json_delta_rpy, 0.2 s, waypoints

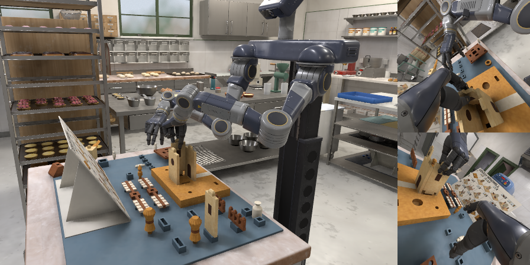R 520 -233 1022, 22 22 -95, 67 67 31, 96, tips 15 -12 123, 23 106 124, 6 106 125, -10 40 66, -21 39 60. L 502 -37 1069, -3 -1 -100, -6 100 -1, 6, tips 14 -35 125, 24 -54 126, 6 -56 125, -10 -43 56, -22 -42 51. Base. Camera 954 981 1448, -45 -85 -28, -88 47 1

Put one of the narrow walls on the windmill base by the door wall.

{"right": {"position": {"x": 0.1, "y": -0.1, "z": -0.1}, "thumb": {"thumb_x": -0.2, "thumb_y": 0.4, "thumb_z": 0.1}, "index": {"index_x": -0.1, "index_y": 0.1, "index_z": 0.0}, "ring": {"ring_x": 0.0, "ring_y": 0.2, "ring_z": 0.0}, "little": {"little_x": 0.2, "little_y": 0.0, "little_z": -0.1}}, "left": {"position": {"x": -1.1, "y": -0.2, "z": -4.6}, "rotation": {"roll": 0.4, "pitch": -0.1, "yaw": 0.0}, "grip": 0.00, "thumb": {"thumb_x": 1.7, "thumb_y": -11.4, "thumb_z": -3.2}, "index": {"index_x": -1.8, "index_y": 7.4, "index_z": -2.7}, "middle": {"middle_x": 0.4, "middle_y": 4.0, "middle_z": -1.9}, "ring": {"ring_x": -0.1, "ring_y": -0.2, "ring_z": -0.2}, "little": {"little_x": 0.3, "little_y": 0.0, "little_z": 0.0}}, "base": {"forward": -0.1, "left": 0.0, "turn_left": 0.0}}
